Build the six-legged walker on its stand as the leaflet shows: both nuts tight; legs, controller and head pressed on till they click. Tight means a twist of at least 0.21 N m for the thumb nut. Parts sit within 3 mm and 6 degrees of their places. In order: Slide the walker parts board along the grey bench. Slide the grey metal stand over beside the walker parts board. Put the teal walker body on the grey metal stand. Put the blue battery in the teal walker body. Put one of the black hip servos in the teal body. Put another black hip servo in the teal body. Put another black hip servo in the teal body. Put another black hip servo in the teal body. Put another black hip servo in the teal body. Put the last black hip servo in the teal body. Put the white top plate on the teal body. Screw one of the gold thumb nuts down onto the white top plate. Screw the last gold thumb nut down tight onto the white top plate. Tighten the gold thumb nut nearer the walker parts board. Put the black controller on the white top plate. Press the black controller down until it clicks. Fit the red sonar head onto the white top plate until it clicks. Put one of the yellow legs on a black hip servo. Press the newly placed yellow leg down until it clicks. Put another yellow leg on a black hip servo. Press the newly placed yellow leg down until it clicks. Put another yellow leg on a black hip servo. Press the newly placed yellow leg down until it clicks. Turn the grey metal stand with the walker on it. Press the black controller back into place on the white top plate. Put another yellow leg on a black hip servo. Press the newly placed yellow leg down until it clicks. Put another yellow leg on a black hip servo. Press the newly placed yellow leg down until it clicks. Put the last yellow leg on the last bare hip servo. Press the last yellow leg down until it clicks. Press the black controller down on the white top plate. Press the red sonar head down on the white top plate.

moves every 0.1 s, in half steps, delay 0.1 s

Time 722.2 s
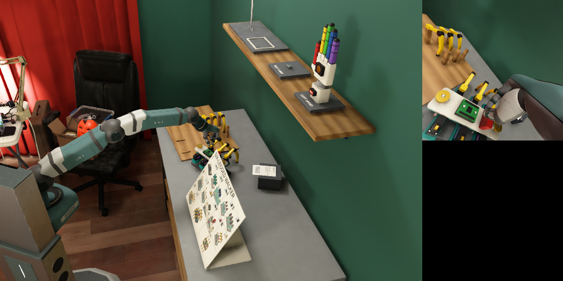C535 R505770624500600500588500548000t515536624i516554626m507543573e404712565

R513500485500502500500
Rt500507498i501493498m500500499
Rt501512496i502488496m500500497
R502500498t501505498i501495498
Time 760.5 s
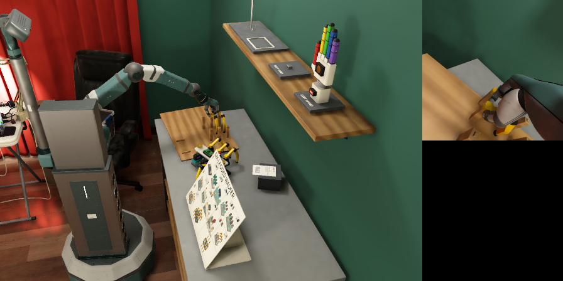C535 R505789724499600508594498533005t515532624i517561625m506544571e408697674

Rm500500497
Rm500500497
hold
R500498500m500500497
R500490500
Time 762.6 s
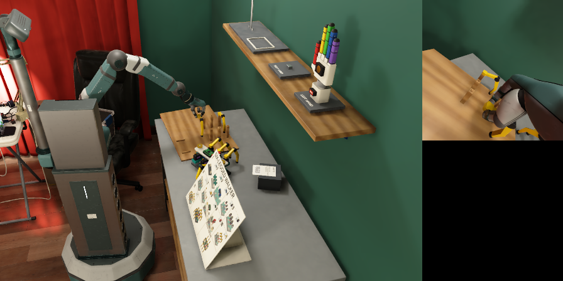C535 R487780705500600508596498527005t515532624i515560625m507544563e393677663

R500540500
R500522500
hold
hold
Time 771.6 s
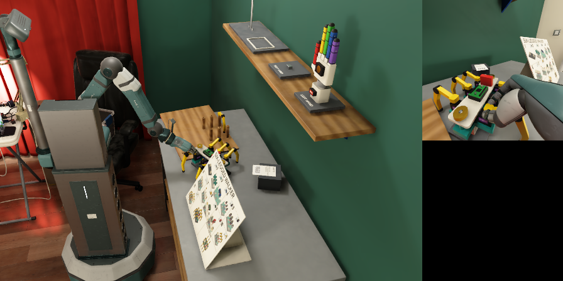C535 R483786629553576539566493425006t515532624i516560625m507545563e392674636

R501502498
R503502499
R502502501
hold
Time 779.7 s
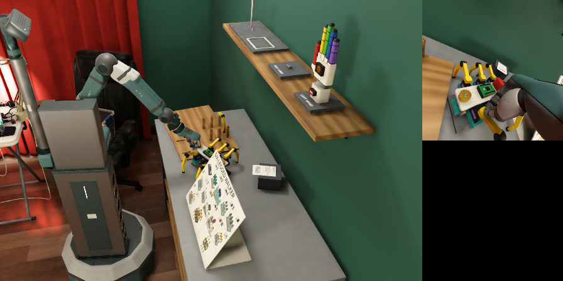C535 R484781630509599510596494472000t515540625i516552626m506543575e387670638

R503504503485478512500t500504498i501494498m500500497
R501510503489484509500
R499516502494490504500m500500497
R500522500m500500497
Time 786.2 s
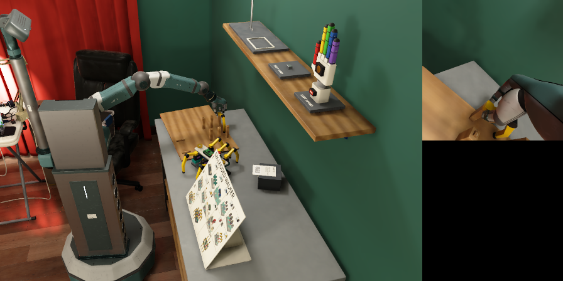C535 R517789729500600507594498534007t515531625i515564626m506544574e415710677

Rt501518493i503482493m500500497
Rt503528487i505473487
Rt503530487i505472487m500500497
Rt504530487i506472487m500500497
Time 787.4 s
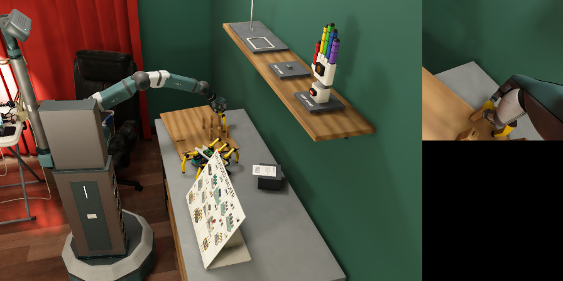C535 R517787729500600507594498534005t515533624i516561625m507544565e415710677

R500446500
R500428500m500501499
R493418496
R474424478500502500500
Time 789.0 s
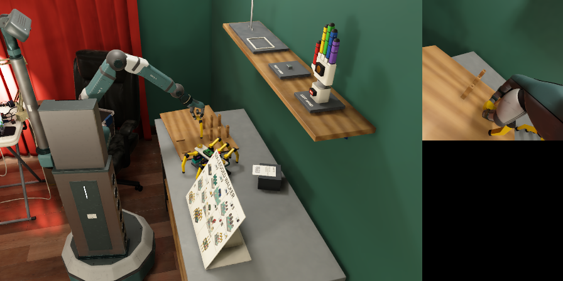C535 R485782702500600507596498527005t515533624i516561625m507545563e392676662

R500540500500500500500
R501522498
R501508498
hold
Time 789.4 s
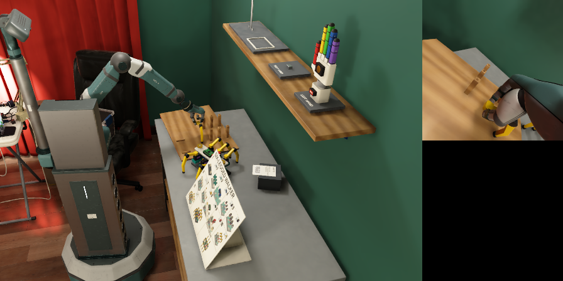C535 R485789702500600506596498527005t515533624i516561625m507545563e396679664

hold
R504500501504506501500t504527489i504475489
R506500500508510501500t504521493i503481493
R511500499512516502500t504516495i502485495
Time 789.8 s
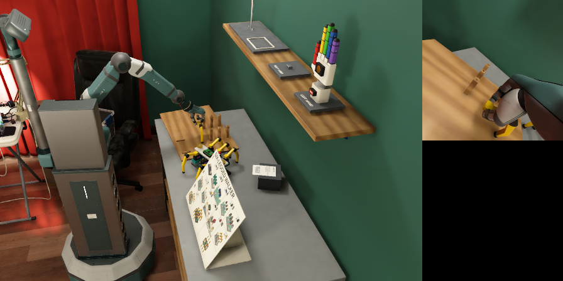C535 R486789702499600508597498525005t516533624i516561625m507545563e397680664

R515500501514520503500t503513496i501488496
R519500500518524502500t501511497i500490497
R520502498521526501500t500510497i500492497
R520502496521528501500t500509498i501493498
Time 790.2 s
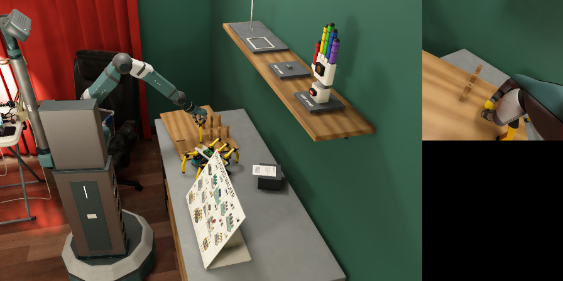C535 R489789703500598520600498509006t517532624i515562625m507545563e398681664

R519502494521528501500t500508498
R519500494523526500500t500507498i501493498
R517500493524526498500m500500501
R515502493525526496500t500506498i501494498
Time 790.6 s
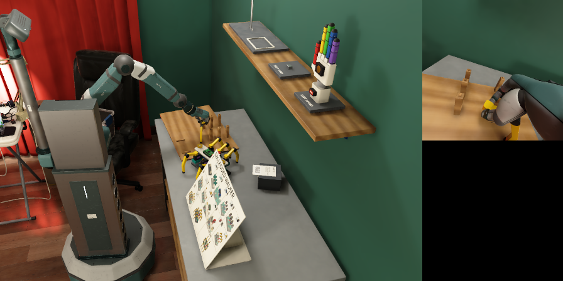C535 R494789702506593536599498489007t517532625i515563625m507545563e400682663

R515504493525524494500i501494499m500500502
R515504493523522493500
R514502490526522492500
R512502489527522490500t499505499
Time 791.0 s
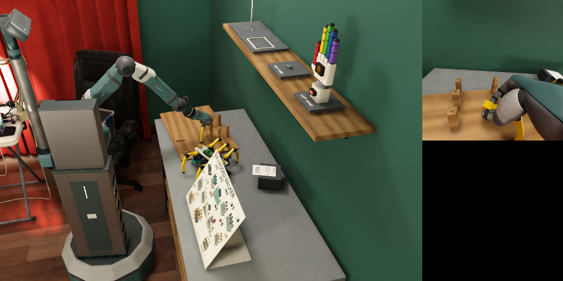C535 R497790701517585550596498471007t517533624i515563626m507545565e402683662

R510504491527520490500m500499501
R509508492522516491500
R506510496520512492500t502506498
R501510496517510493500
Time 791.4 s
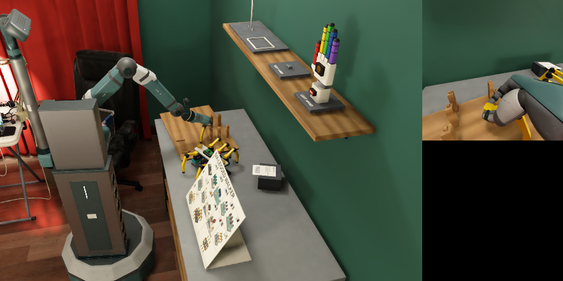C535 R500789700530574561591497458007t514531625i515563626m507544564e403685662

R500508500513508494500
R499508502
R497508503504502499500
hold
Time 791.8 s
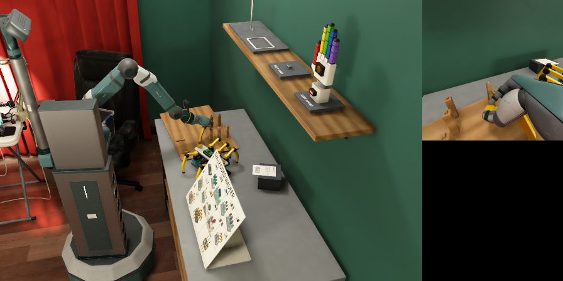C535 R501789699535568564589497454007t515531624i515562626m507544564e404686662

Rt500505499m500500501
hold
Rt499499502i500499501m499500509
hold
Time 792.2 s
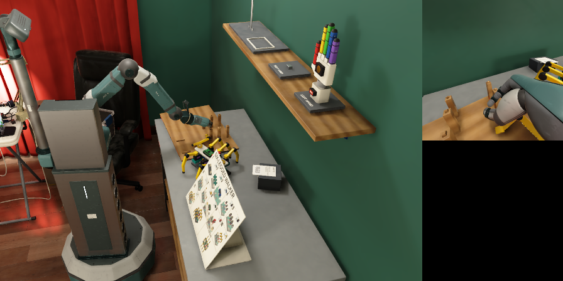C535 R501790699535568565589498454000t515537623i516557624m507544566e405687662

Rt500501501i500498501
Rt500504500i500496500m500500502
Rt500505500i501495500
Rt500505500i501495500
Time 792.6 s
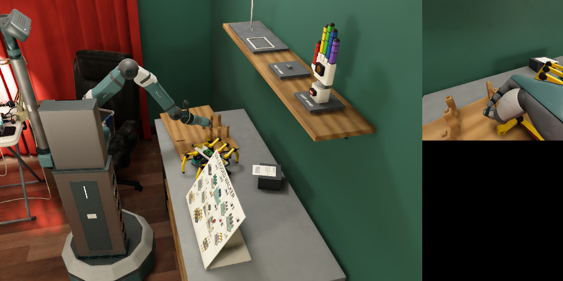C535 R501790699535568565589498454000t515538624i516555626m506544574e405687662

Rt500501500i500498500
R500498500t500503499i500496499
R498486499498498499500t500499499i500501499
R497474497494496498500t500491500i499511501
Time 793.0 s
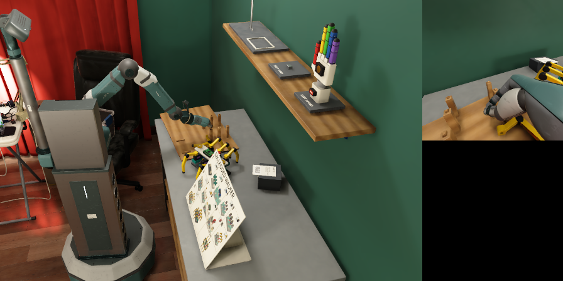C535 R501789699535568565589498454000t515540625i516552626m506543574e405687662

R496478494487492495500t500486500i498518501
R494490492479488493500t500487500i499514500
R493500489473484493500
R492500487469482492500
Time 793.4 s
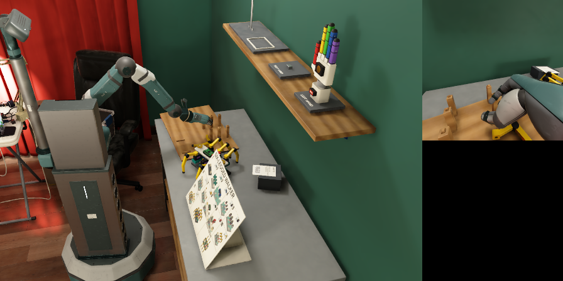C535 R499786698533574559591489461013t515527624i515567626m506543574e402684661

R490500486469482492500
R489500488469482492500
R491500489469482492500
R491500489469482492500
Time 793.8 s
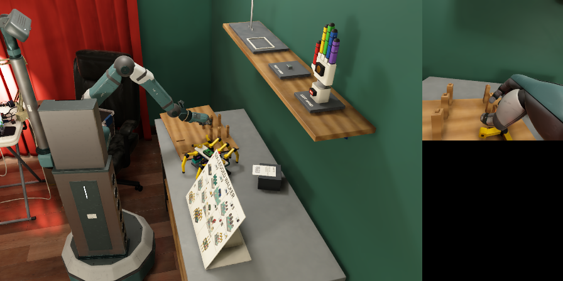C535 R497787694531584545595476478016t515525624i516568626m506543574e401682660

R489500488469480492500
R489500490469480492500
R491500490469480492500
R491502489469482492500
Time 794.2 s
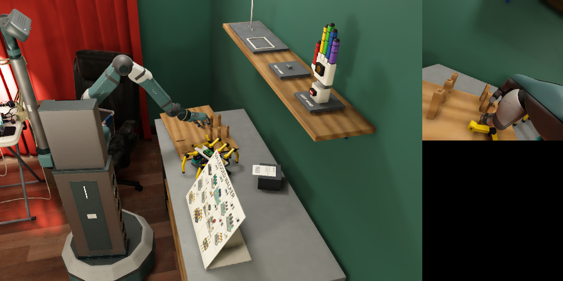C535 R495787691532590529594467498016t515525624i516568626m506543574e399681659

R489502488471482492500
R489500488469482492500
R489500490469480492500
R489502490469480492500
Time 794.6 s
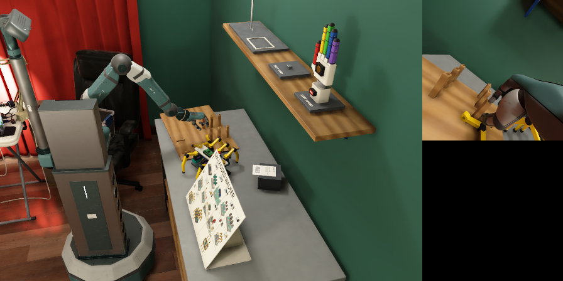C535 R493787688535593513591463520016t515525624i516568626m506543574e398679658

R489504490469480492500
R489502488469482492500
R489502488471482492500
R487502487471482492500
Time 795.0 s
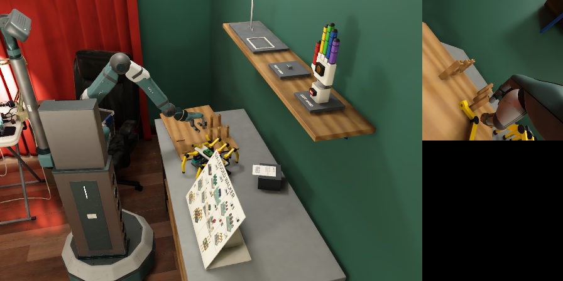C535 R491788685540592497584465541016t515525624i516568626m506543574e397678658

R487504487469480492500
R489504488469480492500
R489504488469482492500
R489504488469482492500
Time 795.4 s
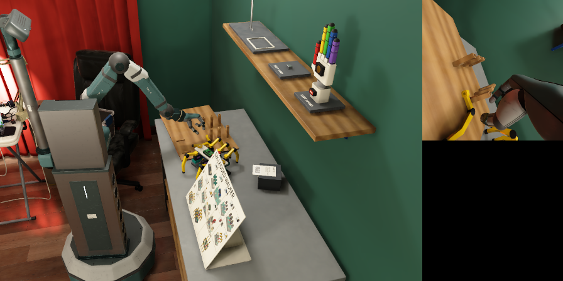C535 R489788682547586482575471560016t515525624i516568626m506543574e396677658

R487504487469482492500
R487504487469482492500
R489502488469482492500
R490504486468482493500
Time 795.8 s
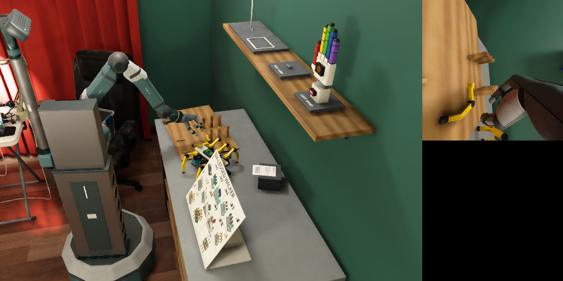C535 R487789678556577471563482575016t515525624i516568626m506543574e395677658

R488506485468482493500
R488510485471482492500
R491528490479486493500
R494550494487492495500
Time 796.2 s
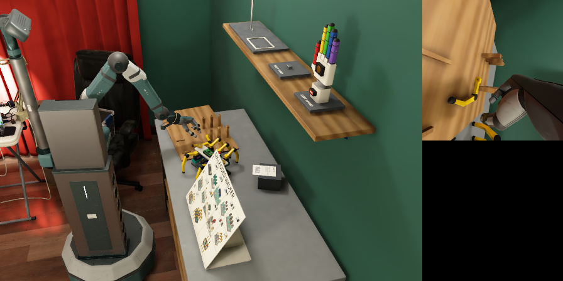C535 R484790675565567463552497585016t515525624i516568626m506543574e395676657

R499552496492496499500
R501540498
R498522499500500500500
hold
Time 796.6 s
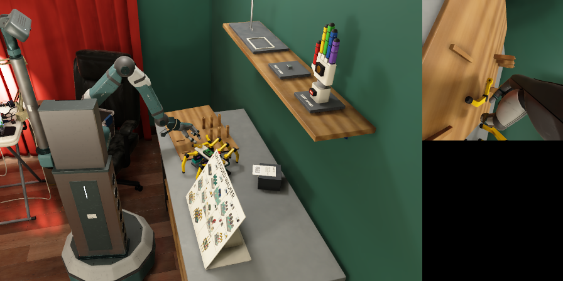C535 R484800675566564462550500587016t515525624i516568626m506543574e401682659

hold
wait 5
R503500499
hold
R500500500
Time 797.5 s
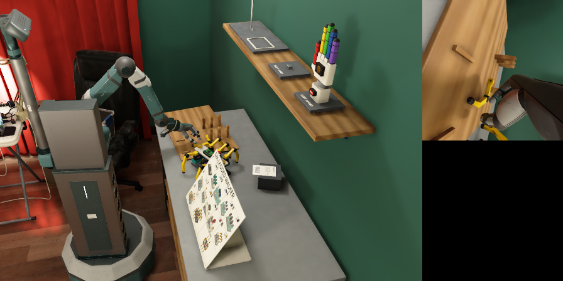C535 R484800675566564462550500587016t515525624i516568626m506543574e402683659

hold
hold
R500512500
R503524499
R503528499
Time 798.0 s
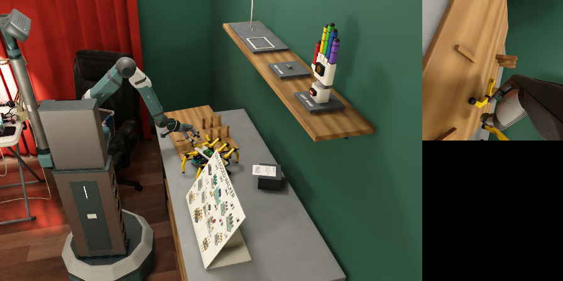C535 R484802674566564462550500587016t515525624i516568626m506543574e403684659

R502528501
R500526500
R498526499
Rt500505500i501495500
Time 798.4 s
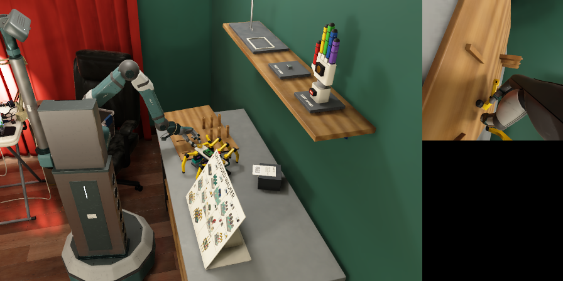C535 R485806675567563462550499587015t515525624i515568625m506543574e406687660

Ri501496500
R499524497498500506500t500505500i501496500
Rt500504500i501495500
Rt500504500
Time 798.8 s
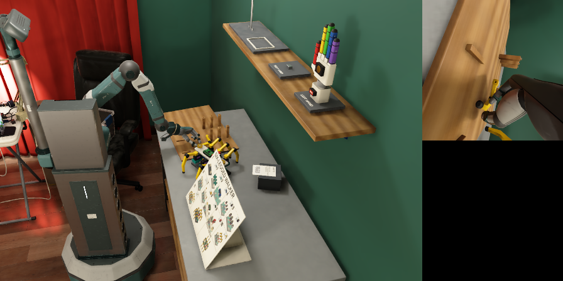C535 R485806675568563463550497586009t515530624i515566625m506543574e407688660

Rt500504500
Rt500504500i501494500
Rt500504500i501494500
Rt499504500i501493500
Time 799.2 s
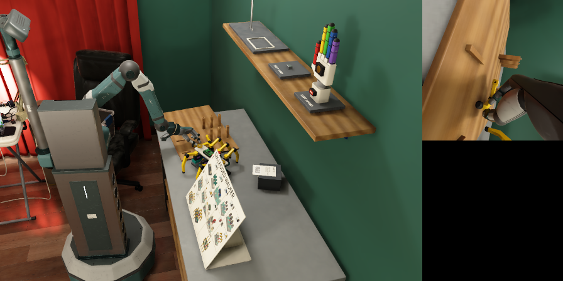C535 R485806675568563463550497587004t516535624i515564626m506543574e407688661

Rt499504500i501491499
Rt500504500i502490499
Rt500504500i502489499
Rt500504500i502488498
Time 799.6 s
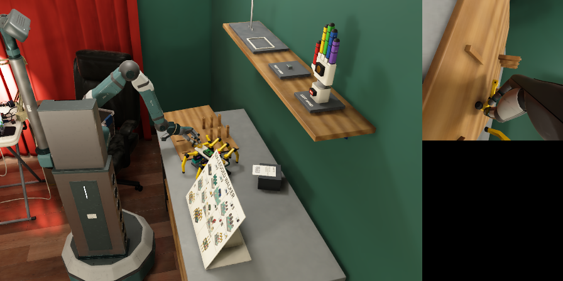C535 R485806675569563463550497587000t515540624i515562627m506543574e407688661

Rt500503499i502489497
Rt501507498i503484496m500500497
hold
Rm500500497
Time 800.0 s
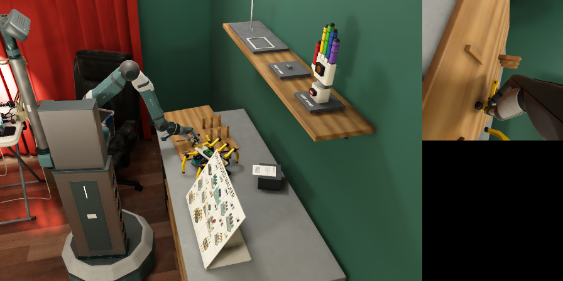C535 R485806675569563463550497587000t515542624i515561628m506543572e407688661

Rm500500497
Rm500500497
R496518492m500500497
R496504492
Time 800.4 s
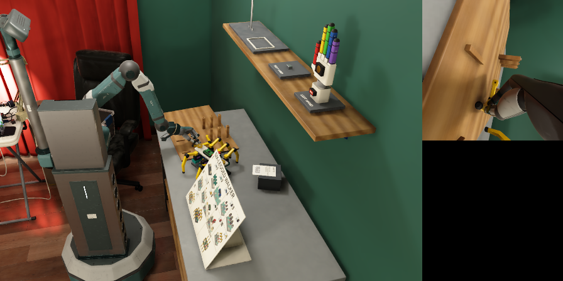C535 R485806675568563463550497587000t515543624i515560627m506543569e407688661

R496490492t500503499i502488497
R498478495t499490501i500503499m500500502
R501476498t500479501i499516500m500500506
Rt500477500i499519499m500500506
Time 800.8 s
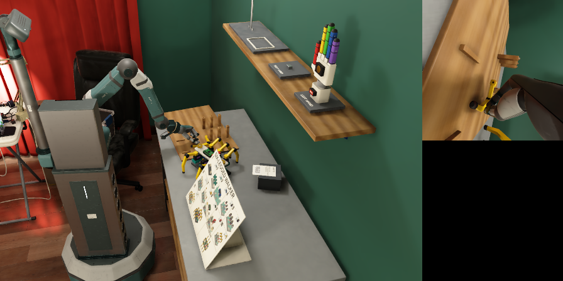C535 R485803675567564462550499587000t515539624i516555626m506543569e404685660

R501498498i499517500
Rm500500502
Rt500496500i500504500
hold
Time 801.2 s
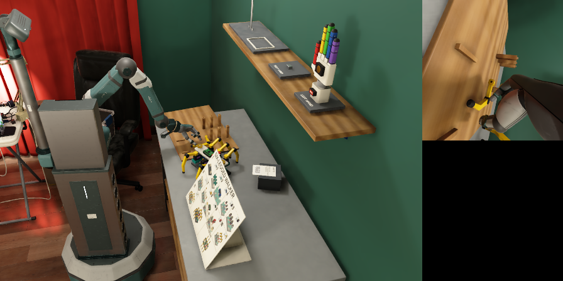C535 R485802674566564462550500587024t515520624i515575626m506543574e403684659

Rt500499500
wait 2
R499504497503502503500
R497506497504504508500
R496508494505506510500
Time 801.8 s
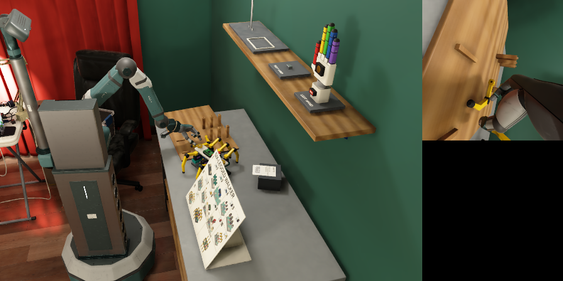C535 R484802674566565462551500586026t515518624i515575626m506543574e403684659

R496508494506506508500
R497514497506506508500
R497520497504504508500
R499524497
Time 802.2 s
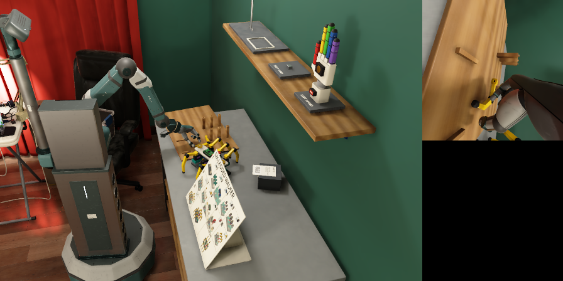C535 R483804673559571462554500584026t515518624i515575626m506543574e403684659

R498524499
R500514500
hold
hold
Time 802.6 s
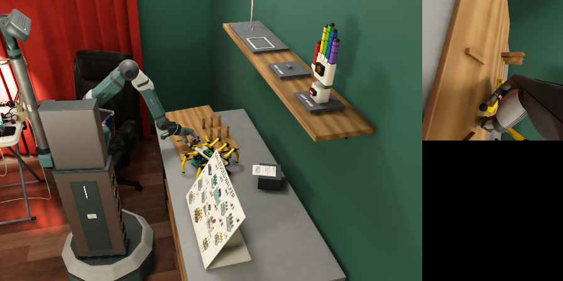C535 R483808673558572462555500584026t515518624i515575626m506543574e406687659

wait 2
Rt500505500i500495500
hold
Ri500494500
Rt500504500i500494500
Rt500504500i500493499
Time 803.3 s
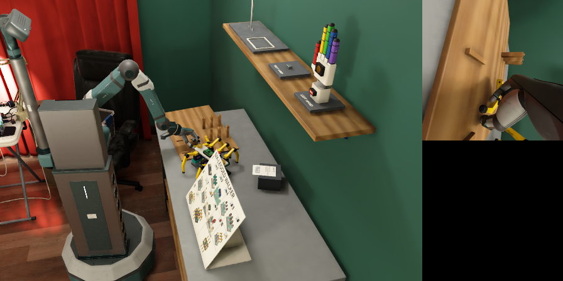C535 R483808673558572462555500584020t515522624i515572626m506543574e406687659

Ri500493499
Rt501504500i501493500
Rt501504500
Rt501504500i501495500
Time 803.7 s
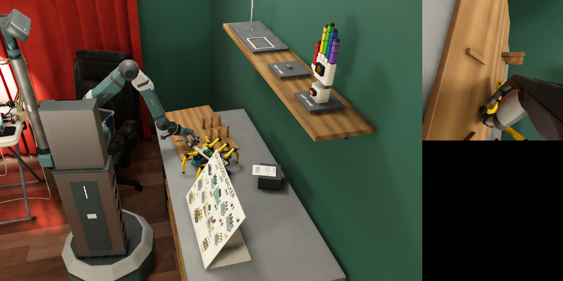C535 R483809673558572462555500584014t514526624i515566625m506543574e406687659

Rt500499500i501492499
hold
Rt501504499i501495498m500500499
Rt501510498i501494498m500500497
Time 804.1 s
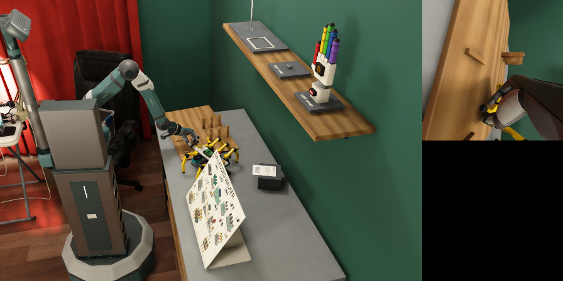C535 R483808673558572462555500584012t515526625i515562626m506543574e406687659

hold
Rm500500497
Rt501507499m500500497
Rm500500497
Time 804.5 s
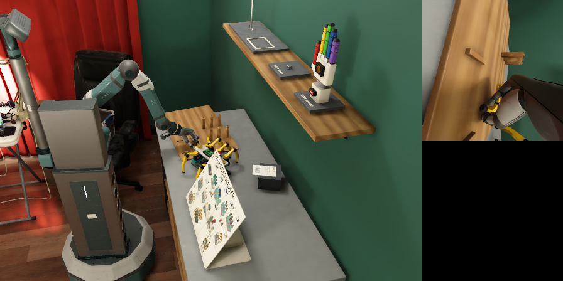C535 R483808673558572462555500584010t515528624i515561625m506544571e406687659

Rm500500497
hold
Rm500500497
hold
R494502500
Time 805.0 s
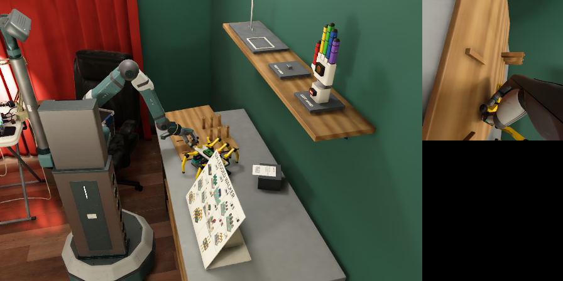C535 R483808673558572462555500584010t515528625i515561625m507544567e406687659

R484502505500498500500m500501498
R476500509499496497500
R473500510499496497500t502507498i501493498
R475498511499496497500
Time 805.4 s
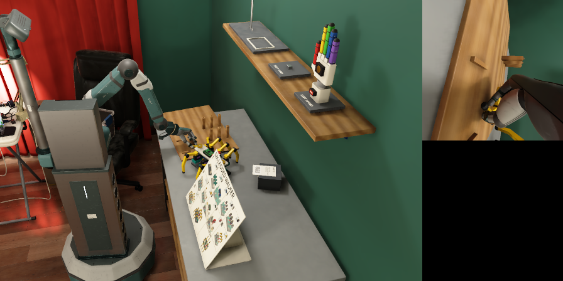C535 R479808674560571463553500585007t515530624i516560625m507545565e405686660

R475498511498496499500t501505499i501495499
R475498511498496499500t500502500i500497500m500500501
R475498511499496497500m500499502
R480498508499496497500m500499503
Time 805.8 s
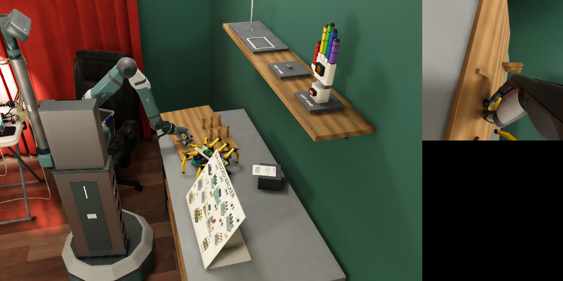C535 R474808677562570464550500586006t516532624i516560626m507545565e403685661

Rt500504499i501495499
hold
hold
hold
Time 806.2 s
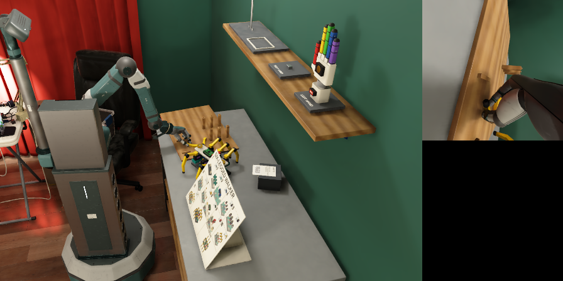C535 R472808677563569465549500587005t516532624i516559626m507544567e402684662

hold
R489494515501498503500t499504499
R479490531504496508500
R474488544505496510500
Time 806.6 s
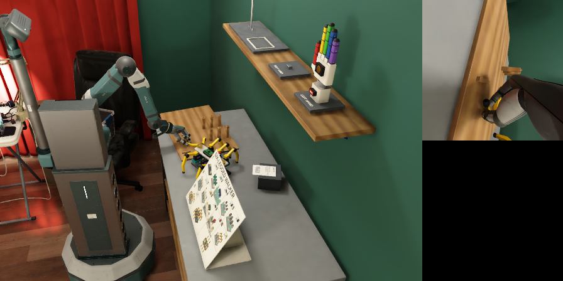C535 R471807679562571466548500588005t516532624i516559626m507544567e402684662

R476490553506496513500
R476492557507496515500
R476496557507498515500
R480498552509500516500
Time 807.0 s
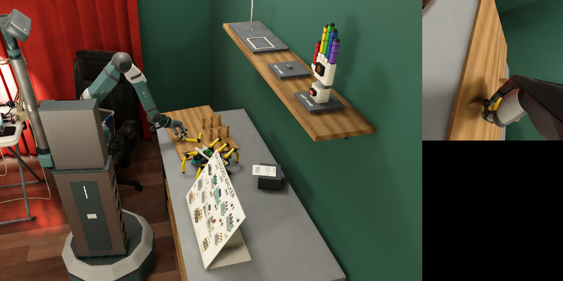C535 R466806690556578471546500589004t515532624i516559626m507544567e397680666

R485498545511504517500
R489498539511508518500
R490498535509508518500
R491500533509510516500
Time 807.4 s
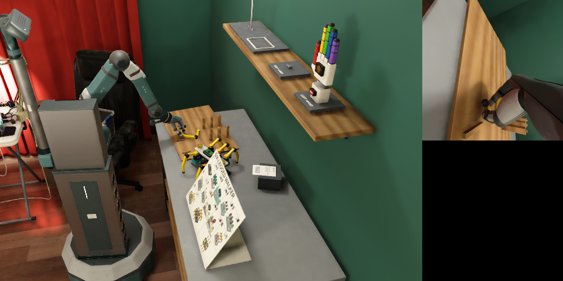C535 R462805699544586475549500587004t515532624i516559626m507544567e394679669

R492500531511510517500
R492500531509512516500
R492498529510512514500
R491500527510512514500
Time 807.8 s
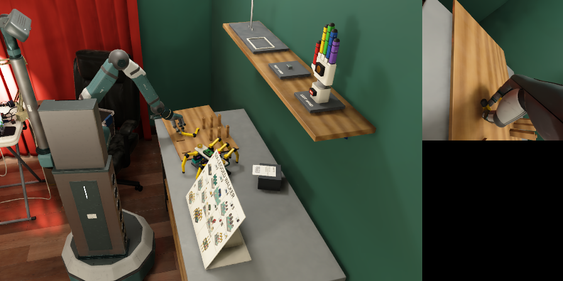C535 R460806706532592478556500583004t515532624i516559626m507544567e393679671

R493500527510514514500
R494500525510514514500
R495500521511514512500
R497500516511516510500
